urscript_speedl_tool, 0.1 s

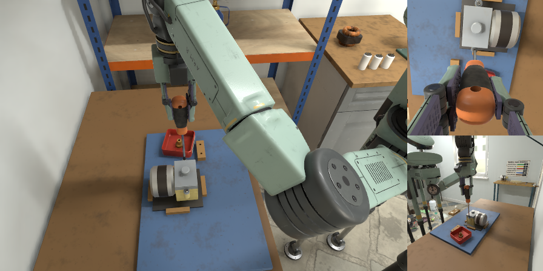R -52 381 435, 0 100 -1, -98 0 -18, 31. Camera 632, 0 73 69, 100 0 0

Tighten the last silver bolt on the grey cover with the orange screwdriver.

speedl(in_tool([0.003, -0.011, 0.000, 0.00, 0.00, 2.25]), a=5)
rq_move(213)
